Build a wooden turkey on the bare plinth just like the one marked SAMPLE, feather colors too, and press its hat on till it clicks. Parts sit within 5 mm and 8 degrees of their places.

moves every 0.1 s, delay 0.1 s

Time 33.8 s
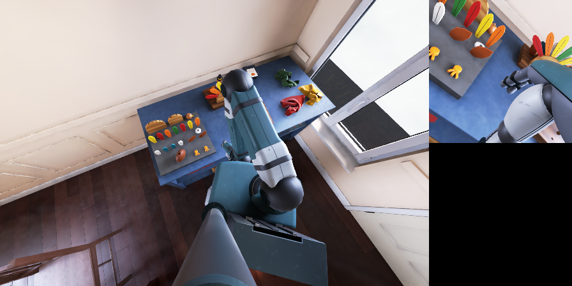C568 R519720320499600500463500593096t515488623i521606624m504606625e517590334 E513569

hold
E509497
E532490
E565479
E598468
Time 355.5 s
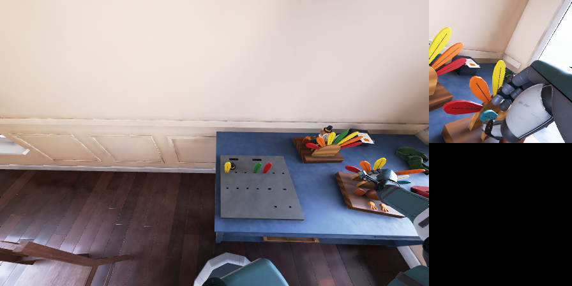C550 R678657334516589543585465539024t515527624i521566625m504566625e594567250 E570550

R446503517492488499500t500506499i500496500m500498500
R445504517491487499500t500497501i500502501m500501501
R444505516491487498500t501503500i500498500m500499500
R444505515492486498500t500497500i500502500
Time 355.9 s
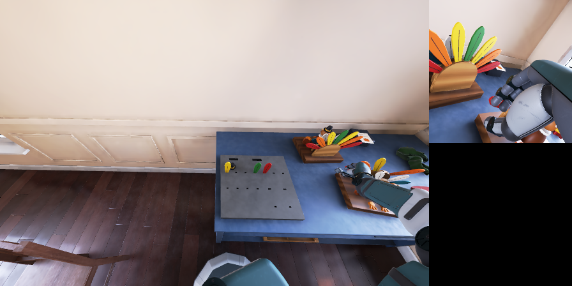C550 R655659340511593535576469558019t515531624i521564625m504566625e585561252 E570550

R443504515492486498500t500498500
R442503517492485498500
R442503518493485497500
R443504517493485497500
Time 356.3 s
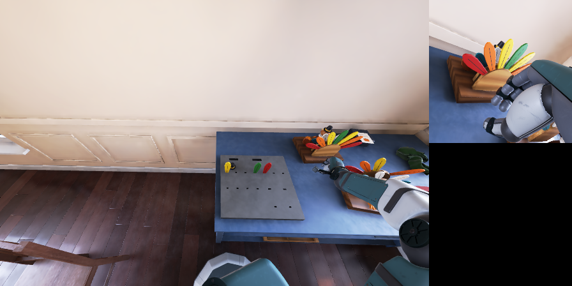C550 R631661346509596526560474576021t515529624i521565625m504566625e576558255 E570550

R444503516493485497500
R445502516493485497500
R444503517494485497500
R444504519494485497500
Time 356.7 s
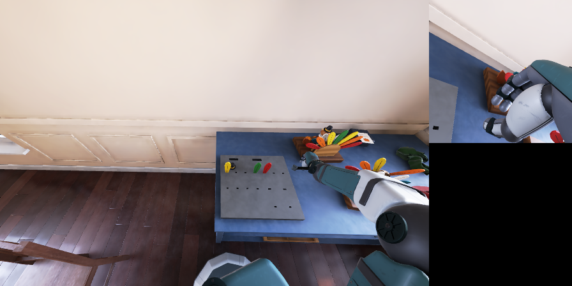C550 R608662352509598518540480589021t515529624i521565625m504566625e567556258 E570550

R444504517494485497500
R444505514495486497500
R444506514496486498500
R445508515497486498500
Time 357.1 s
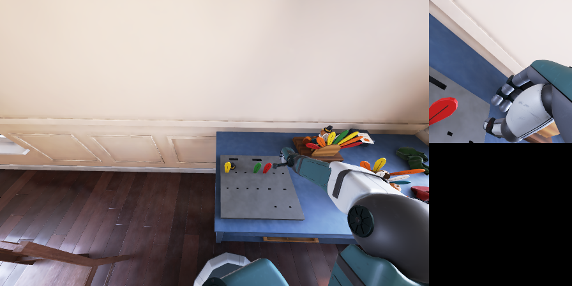C550 R585664359511599512519486597021t515529624i521565625m504566625e559557262 E570550

R450512513497488498500
R458513510498490499500
R475509505
R490503502500498500500
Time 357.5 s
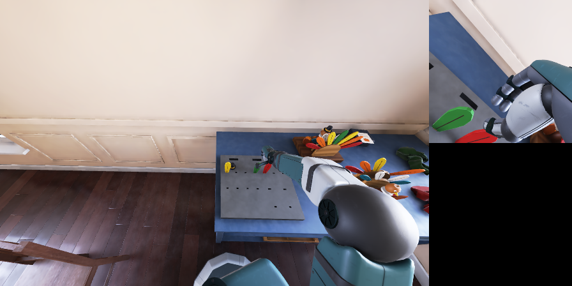C550 R566669364512599510502490599021t515529624i521565625m504566625e553560266 E570550

hold
hold
hold
hold
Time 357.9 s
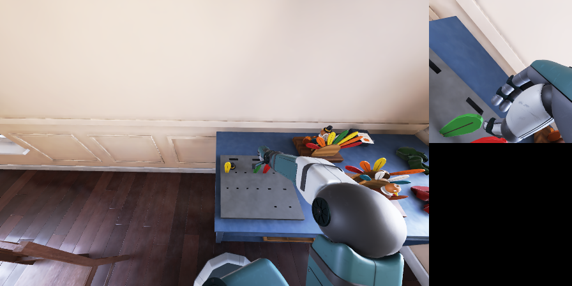C550 R565669364512599510501490599021t515529624i521565625m504566625e552560266 E570550

R497518498500498499500
R494536497500497498500
R495542498
R498536498
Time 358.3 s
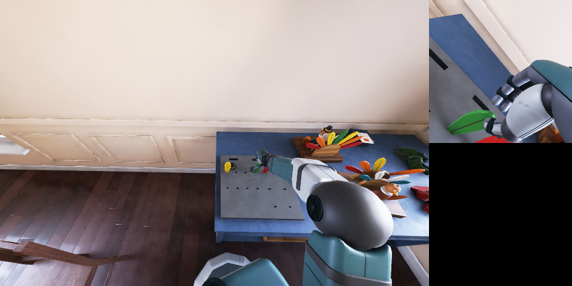C550 R563679363513599510498490599021t515529624i521565625m504566625e552566271 E570550

R500521498
R500507499
hold
hold
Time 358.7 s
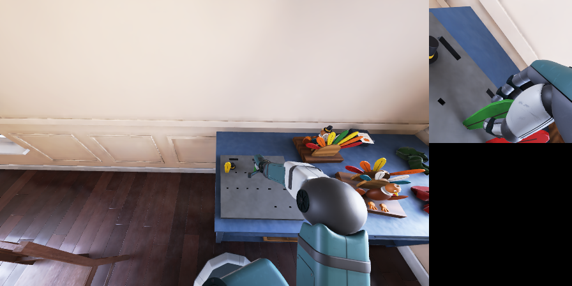C550 R563687363513599510498490599021t515529624i521565625m504566625e553570273 E570550

Rt500504500i500496500m500496500
hold
Ri500496500m500496500
Rt500503500i500495500m500496500
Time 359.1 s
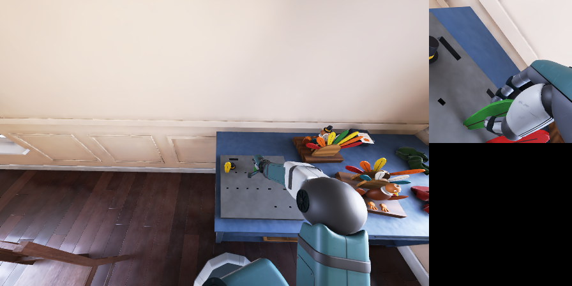C550 R563687363513599510498490599014t515532624i521561625m504562625e553570273 E570550

Rt500503500m500496500
Ri500495500m500496500
Rt500503500i500495500m500496500
Rt500503500i500495500m500496500
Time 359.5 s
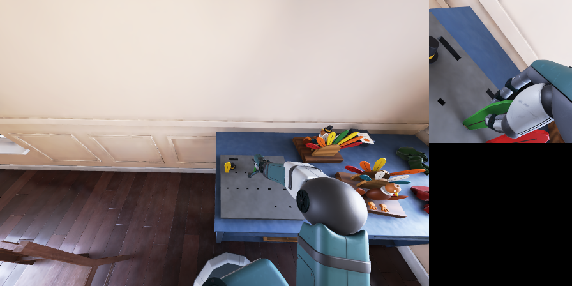C550 R563687363513599510498490599006t515535624i521556625m504557625e553569273 E570550

R500500500t500503500i500495500m500496500
Rt500499500i500499499m500495500
R500497500t500501500i500498499m500500499
R501491500t500506498i500496498m500500499
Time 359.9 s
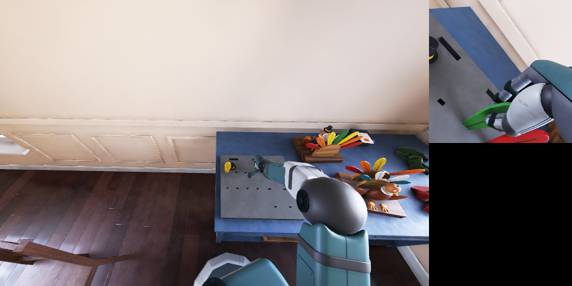C550 R563687363513599510498490599004t515534625i521554625m504553625e553569273 E570550

R501486499t501511497i499494498m500500499
R500484499t501512496i499493498m500498499
R498476499t501510497m500497499
R496465500500499500500
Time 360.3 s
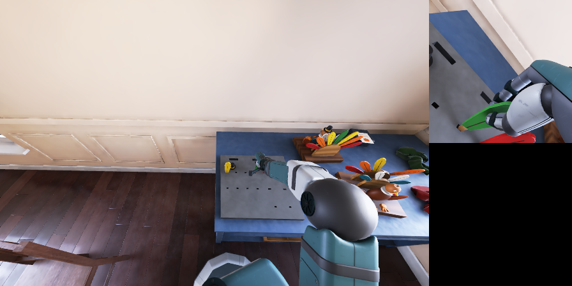C550 R563679363513599511498490599002t515537624i521553626m504555625e552564270 E570550

R493455500500498500500
R489449500500498500500
R487447499499497500500
R486447499499497500500
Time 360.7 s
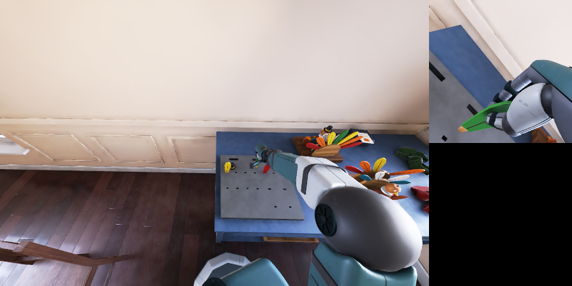C550 R559658363513599511495490599002t515537624i521553626m504555625e549554260 E570550

R485449500500497500500
R484451501500497500500
R483452502499497500500
R484453500499497500500
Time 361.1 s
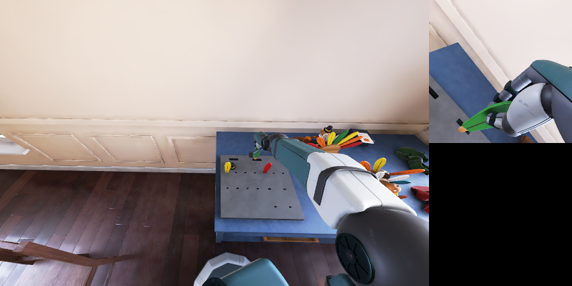C550 R552637363513599511491490599002t515537624i521553626m504555625e546546251 E570550

R489463500
R495482500
R498496500
hold
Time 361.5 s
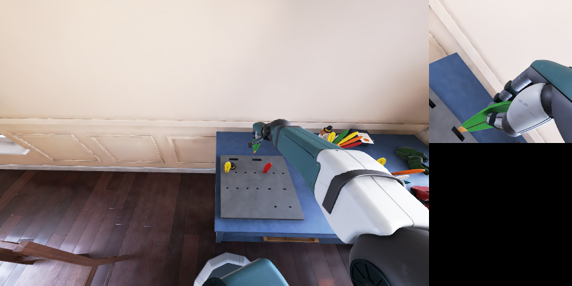C550 R549627363513599511489490599002t515537624i521553626m504555625e545544247 E570550

hold
hold
hold
B502500491
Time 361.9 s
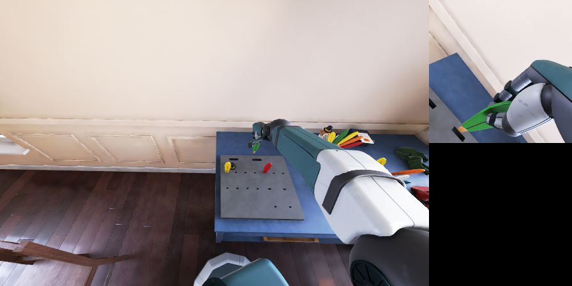C550 R549627363513599511489490599002t515537624i521553626m504555625e545544247 E570550

B505500475
R503500500 B508500458
B510499445
R501500500 B512499436
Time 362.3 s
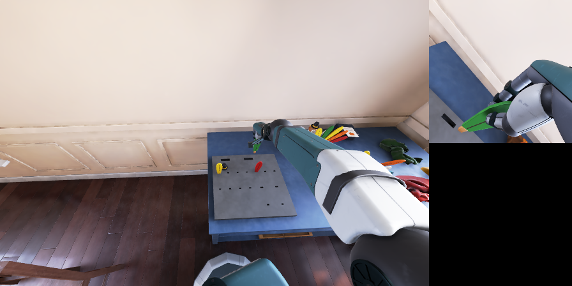C550 R550627363513599511489490599002t515537624i521553626m504555625e545544247 E570550

B512499433
B512499435
B511499441
B509500452
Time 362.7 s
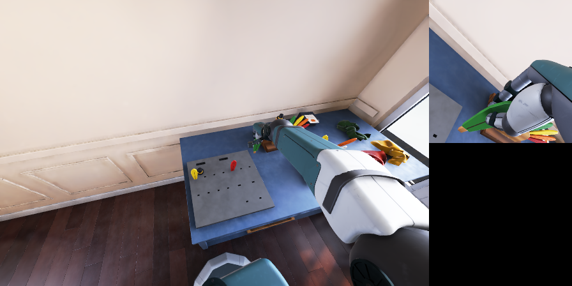C550 R550627363513599511489490599002t515537624i521553626m504555625e545544247 E570550

B506500467
R499499499 B503500484
R498499499 B504500496
B510500501
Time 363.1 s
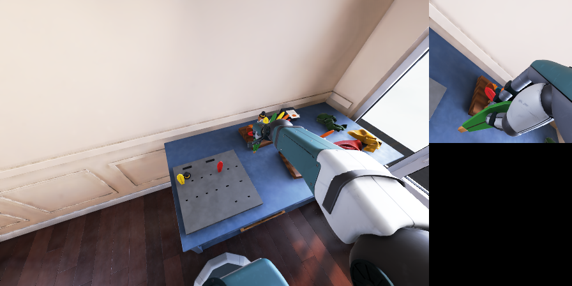C550 R549627363513599511489490599002t515537624i521553626m504555625e545544247 E570550

B519500501
B528500501
B537500501
B544500501
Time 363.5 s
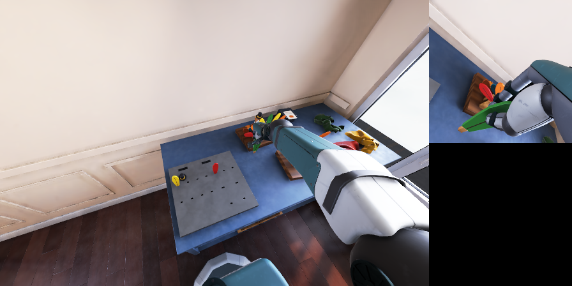C550 R549627363513599511489490599002t515537624i521553626m504555625e546544247 E570550

B550500500
B556500500
R500500500 B562500500
B566500500
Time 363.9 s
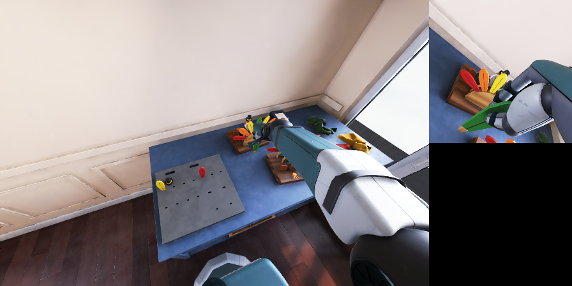C550 R549627363513599511489490599002t515537624i521553626m504555625e545544247 E570550

B568500500
B570500500
B571500500
B570500500
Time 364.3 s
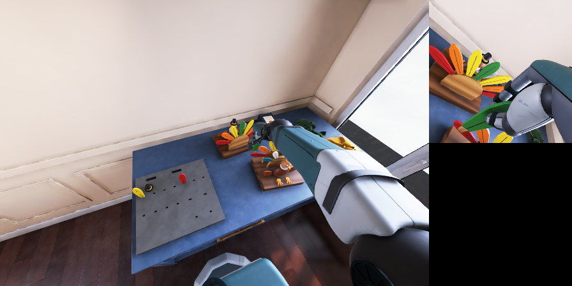C550 R549627363513599511489490599002t515537624i521553626m504555625e545544247 E570550

B568500500
B566500500
B562500500
B556500499
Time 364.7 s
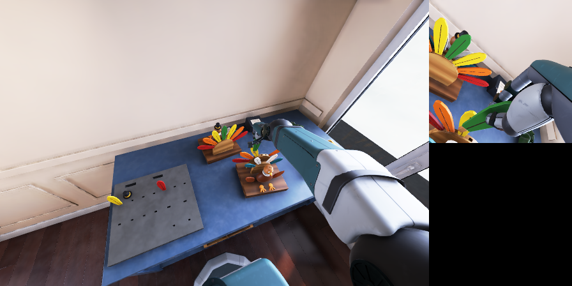C550 R549627363513599511489490599002t515537624i521553626m504555625e545544247 E570550

B550500499
B544500500
B537500500
B528500500
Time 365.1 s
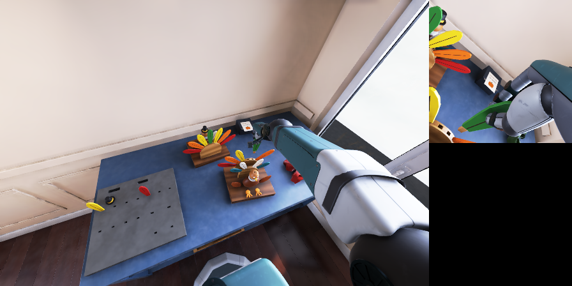C550 R549627363512599511489490599002t515537624i521553626m504555625e545544247 E570550

B520500500
B511500500
hold
hold
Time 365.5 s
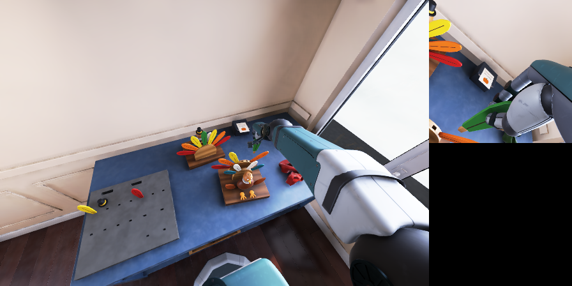C550 R549627363512599511489490599002t515537624i521553626m504555625e545544247 E570550

hold
hold
hold
hold
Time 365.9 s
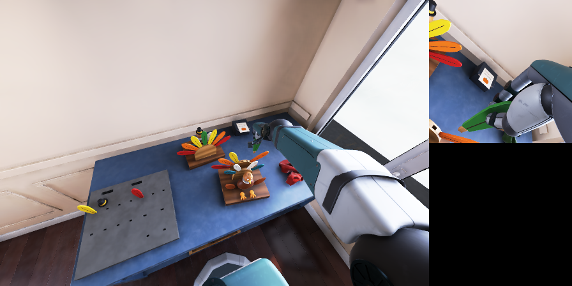C550 R549627363513599511489490599002t515537624i521553626m504555625e545544247 E570550

R489514501500499501500
R480528502501498501500
R476534503501498502500
R476533502501498502500
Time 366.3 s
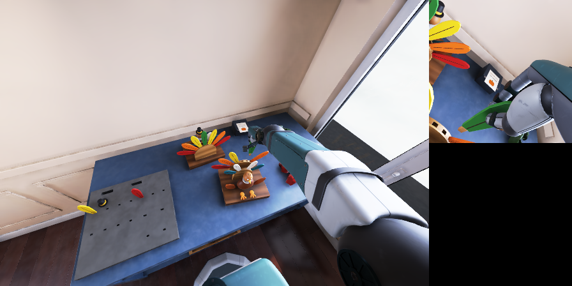C550 R541638364510599512487489599002t515537624i521553626m504555625e543546251 E570550

R485532500
R493528499
R498517499
R499506499
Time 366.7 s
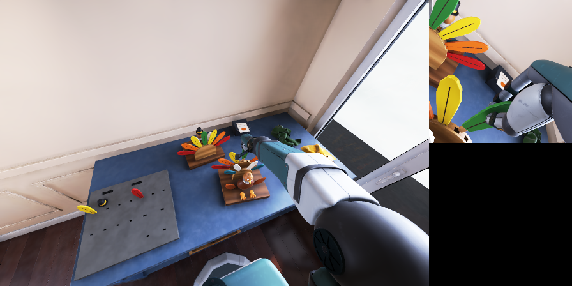C550 R538648363509599512486489598002t515537624i521553626m504555625e542550256 E570550

hold
hold
R500500501500501501500
hold
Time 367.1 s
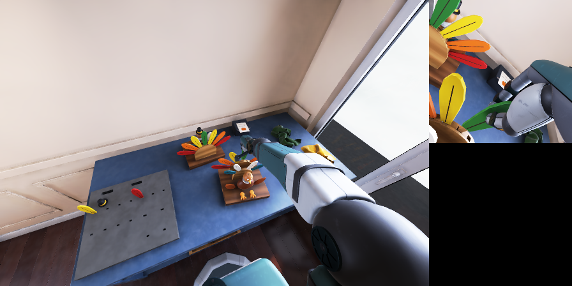C550 R538648364509599512487489598002t515537624i521553626m504555625e542550256 E570550

R500501501
R500502500
R500502500
R500503500
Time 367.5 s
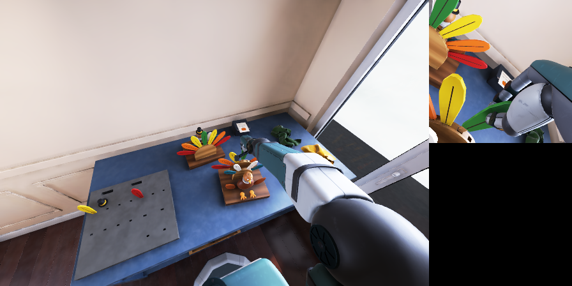C550 R538649364509599512487489599002t515537624i521553626m504555625e542550256 E570550

R500503500
R500503500
hold
hold
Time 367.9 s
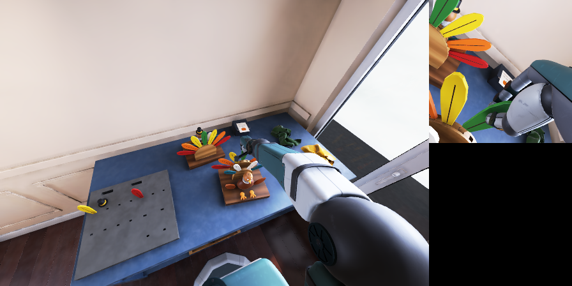C550 R538650364509599512487489599002t515537624i521553626m504555625e542551257 E570550

hold
R501504499
R501507499
R501509499
R501509499
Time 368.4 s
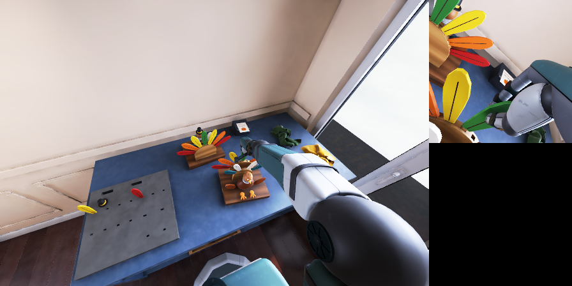C550 R538653364509599512487489599002t515537624i521553626m504555625e542552258 E570550

hold
R501502500
hold
hold
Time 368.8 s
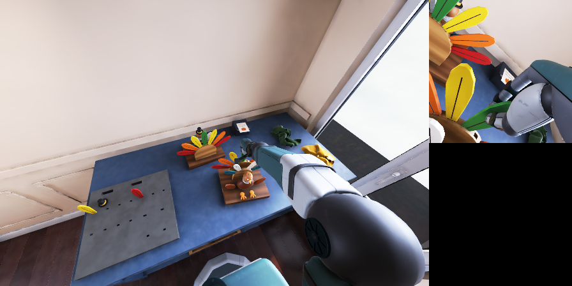C550 R539654364509599513487489599002t515537624i521553626m504555625e542552259 E570550

Rt502507498i500495498m500498499
Rt501502499i500498499m500499499
Rt500499500i500501500m500501500
Rt500497500i500503500m500503500
Rt500495500i500505500m500506500
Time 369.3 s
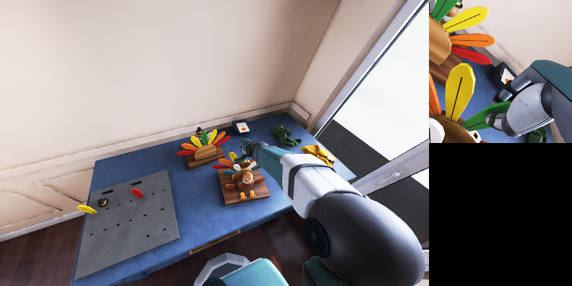C550 R539654364509599512487489599005t515535624i521554626m504556625e542552259 E570550

Rt500490500i500513500m500510500
Rt500494500i500510500
Rt500497500m500505501
hold
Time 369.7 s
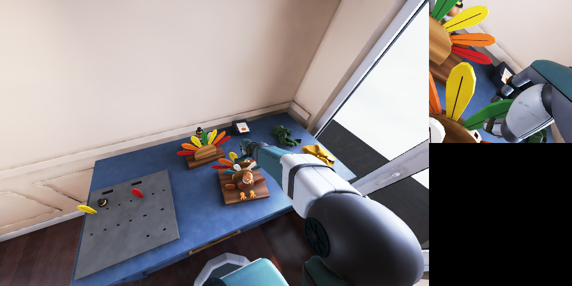C550 R539654364509599512487489599023t515528624i521565626m504565625e542552259 E570550

hold
R500498500
R500490500
R500482499
